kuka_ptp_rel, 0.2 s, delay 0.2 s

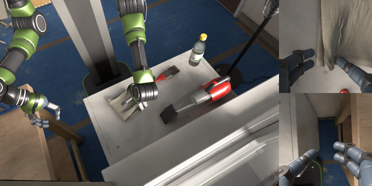R joints 29 -2 103 44 -106 63, 472 -330 951, 31 1 -95, 3 -100 0, 30, tips 0 -24 146, 12 23 147, -12 23 147. L joints -17 32 36 18 -102 28, 529 45 827, 2 0 -100, -98 -21 -2, 39, tips 0 29 145, 12 -28 146, -12 -28 147. Torso joints 771. Camera 866 -78 1633, -43 18 -89, 46 89 -5

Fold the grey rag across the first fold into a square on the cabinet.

R: GRIP(29.5)
L: PTP_REL {A1 -1.14, A2 -4.21, A3 9.61, A4 -0.30, A5 -2.38, A6 2.33}
L: GRIP(38.7)
